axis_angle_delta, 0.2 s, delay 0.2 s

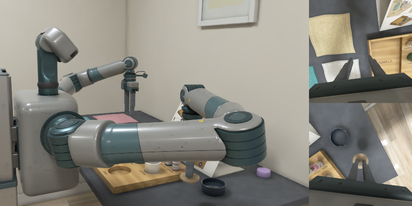R 461 -237 919, 0 0 -100, -65 -76 0, 17. L 540 452 980, 0 1 -100, -1 -100 -1, 60. Base. Camera -102 -1007 1324, 47 86 -18, 88 -47 3

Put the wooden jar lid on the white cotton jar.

right position: -0.6 10.0 1.0; rotation: 0.22 0.11 -0.97 0.4; gripper: 1.1
left position: 0.0 0.1 -0.1; rotation: -0.92 0.39 0.09 0.1
